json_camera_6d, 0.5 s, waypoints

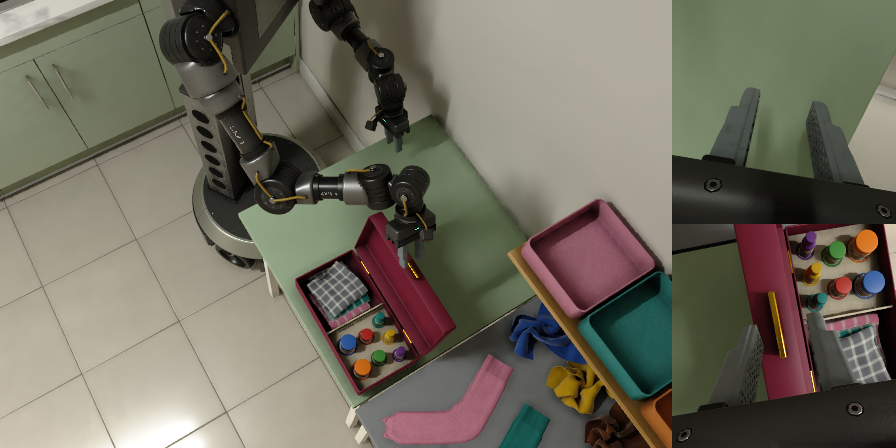R 179 82 1566, 8 79 61, -84 38 -38, 34. L 174 -240 1961, 13 63 77, -51 -62 59, 36. Base. Camera 1753, 3 -40 -91
{"right": {"position": [0.179, 0.082, 1.566], "rotation": [0.529, 0.488, -0.694, -0.845, 0.377, -0.379], "gripper": 0.034}, "left": {"position": [0.174, -0.240, 1.961], "rotation": [-0.853, 0.465, -0.237, -0.506, -0.625, 0.595], "gripper": 0.036}, "base": [0.000, 0.000, 0.000]}

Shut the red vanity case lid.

{"right": {"position": [0.188, 0.081, 1.573], "rotation": [0.529, 0.487, -0.695, -0.845, 0.379, -0.378], "gripper": 0.034}, "left": {"position": [0.174, -0.239, 1.961], "rotation": [-0.853, 0.465, -0.237, -0.506, -0.625, 0.595], "gripper": 0.036}, "base": [0.000, 0.000, 0.000]}
